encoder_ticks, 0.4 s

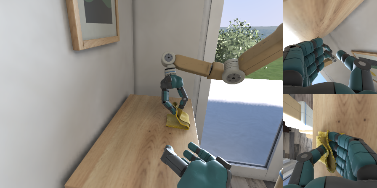R joints 28 31 74 56 -114 11, 489 -313 1028, -22 41 -89, 97 1 -24, 0, tips 0 -18 182, 43 7 184, 14 7 184, -14 7 184, -43 7 184. L joints -4 9 99 83 -65 157, 475 68 1061, 43 -88 -21, 79 26 55, 40, tips 0 35 181, 43 -31 184, 14 -31 184, -14 -31 184, -43 -31 184. Torso joints 726. Camera 506 472 1423, 19 -91 -38, -98 -20 0
2364,2397,2895,2690,747,2178,0,0,-18,182,43,7,184,14,7,184,-14,7,184,-43,7,184,2007,2152,3174,2997,1303,3836,40,0,35,181,43,-31,184,14,-31,184,-14,-31,184,-43,-31,184,726

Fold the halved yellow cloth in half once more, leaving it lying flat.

2366,2394,2889,2683,751,2174,0,0,-7,178,43,4,183,14,4,183,-14,4,183,-43,4,183,2008,2152,3173,2998,1303,3835,40,0,35,181,43,-31,184,14,-31,184,-14,-31,184,-43,-31,184,726
